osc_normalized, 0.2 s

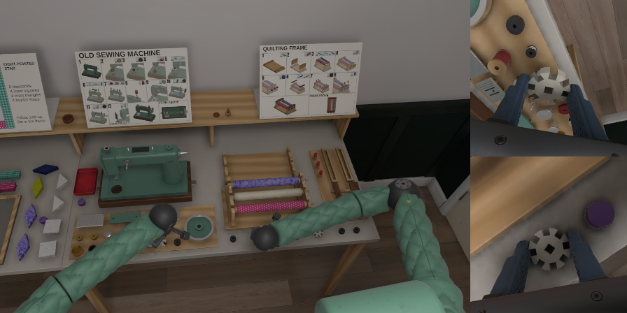R 604 54 18, 45 -20 -87, -39 -92 0, 44. L 576 459 126, 13 17 -98, -79 62 0, 44. Base. Camera -58 310 1391, 61 -10 -78, -11 -99 4

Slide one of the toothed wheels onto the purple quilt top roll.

[-0.004, -0.042, 0.163, 0.080, 0.029, -0.027, 0.38, 0.003, 0.001, -0.002, 0.000, 0.000, 0.000, 0.38, 0.000, 0.000, 0.000]
